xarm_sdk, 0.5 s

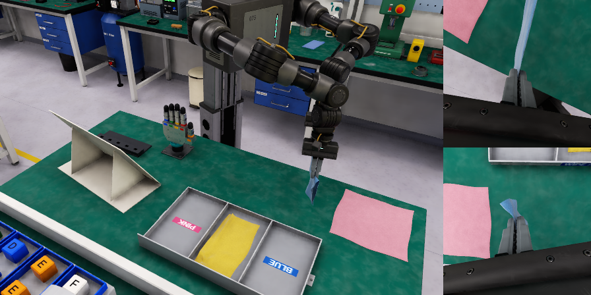R 621 -200 170, 16 -21 -97, -80 -60 0, 2. L 514 -56 171, 16 -21 -96, -80 -60 0, 2. Base. Camera 1089 -1014 924, -62 52 -59, 64 77 1
right.set_servo_cartesian([621.0, -199.9, 169.6, -179.9, -15.1, -53.4])
right.set_gripper_position(18)
left.set_servo_cartesian([514.0, -55.6, 171.0, 179.9, -15.3, -53.4])
left.set_gripper_position(18)
base.move(0.0, 0.0, 0.0)

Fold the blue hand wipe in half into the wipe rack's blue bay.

right.set_servo_cartesian([651.9, -158.9, 173.9, -180.1, -15.1, -43.1])
right.set_gripper_position(15)
left.set_servo_cartesian([521.2, -36.2, 174.2, 180.1, -14.9, -43.1])
left.set_gripper_position(19)
